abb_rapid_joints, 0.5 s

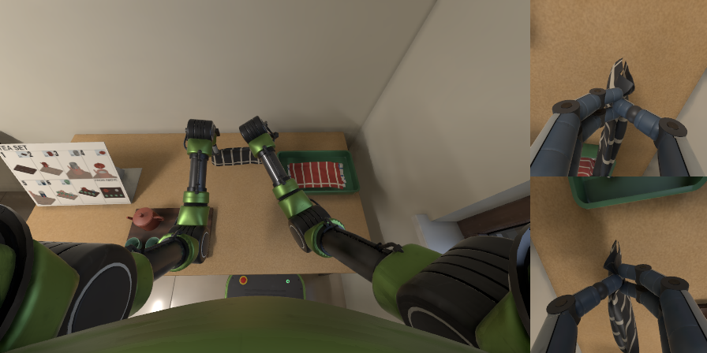R joints -30 26 80 -22 -68 -149, 633 48 927, 7 0 -100, -100 0 -7, 0, tips 0 -5 140, 12 8 144, -12 7 144. L joints -1 14 98 -8 -69 -168, 626 230 927, 7 -1 -100, 98 20 6, 0, tips 0 2 140, 12 -4 143, -12 -3 143. Torso joints 667. Base. Camera 100 3 1655, 48 1 -88, 2 -100 0
T_ROB_R: MoveAbsJ [-30.1,25.7,80.4,-22.3,-67.8,-148.5], vmax, fine, tool0;
T_ROB_R: g_MoveTo 0.0;
T_ROB_R: Set_thumb [0.0,-4.9,140.4];
T_ROB_R: Set_index [11.5,7.6,144.0];
T_ROB_R: Set_middle [-11.5,7.4,144.0];
T_ROB_L: MoveAbsJ [-0.6,13.9,98.0,-8.1,-68.7,-167.5], vmax, fine, tool0;
T_ROB_L: g_MoveTo 0.0;
T_ROB_L: Set_thumb [0.0,1.8,140.2];
T_ROB_L: Set_index [11.5,-3.8,143.4];
T_ROB_L: Set_middle [-11.5,-2.7,143.4];
Set_torso [666.9];
Set_base [0.0,0.0,0.0];

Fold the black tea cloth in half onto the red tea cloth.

T_ROB_R: Set_thumb [0.0,13.5,129.5];
T_ROB_R: Set_index [11.5,-9.8,135.4];
T_ROB_R: Set_middle [-11.5,-9.0,135.9];
T_ROB_L: Set_thumb [0.0,-15.5,129.0];
T_ROB_L: Set_index [11.5,12.0,134.7];
T_ROB_L: Set_middle [-11.5,12.1,135.3];
Set_base [-0.1,0.2,0.0];
